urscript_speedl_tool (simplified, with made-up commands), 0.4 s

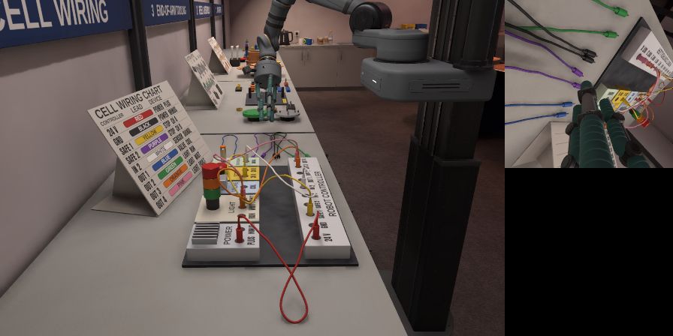R 46 351 1358, -3 78 -62, 95 -16 -25, 28. Base. Camera 475, -1 37 93, 100 2 0

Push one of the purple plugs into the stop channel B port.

speedl(in_tool([0.026, -0.031, 0.119, 0.01, -0.10, 0.60]), a=5)
rq_move(199)
set_base([0.000, 0.000, 0.000])
